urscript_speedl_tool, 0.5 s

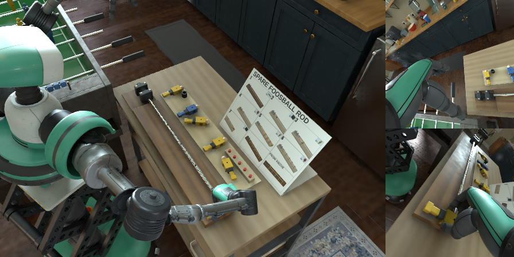R 92 1052 519, -2 100 -1, -49 0 87, 16, tips 16 24 124, 16 65 125, 6 45 63, -10 43 56, -22 42 50. L -254 620 1084, 0 100 0, -60 0 -80, 96, tips 15 12 123, 21 -106 124, 4 -106 125, -13 -107 122, -28 -104 102. Base. Camera 1890, 0 77 64, 100 0 0

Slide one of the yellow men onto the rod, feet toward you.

speedl(in_tool([0.001, 0.018, 0.005, 0.00, 0.00, 0.00]), a=5) # right
rq_move(253) # right
set_thumb([0.000, 0.000, 0.000]) # right
set_index([0.000, 0.000, 0.000]) # right
set_middle([0.000, 0.000, 0.000]) # right
set_ring([0.000, 0.000, 0.000]) # right
set_little([0.000, 0.000, 0.000]) # right
speedl(in_tool([0.000, 0.000, 0.000, 0.00, 0.00, 0.00]), a=5) # left
rq_move(0) # left
set_thumb([0.000, 0.000, 0.000]) # left
set_index([0.000, 0.000, 0.000]) # left
set_middle([0.000, 0.000, 0.000]) # left
set_ring([0.000, 0.000, 0.000]) # left
set_little([0.000, 0.000, 0.000]) # left
set_base([0.000, 0.000, 0.000])
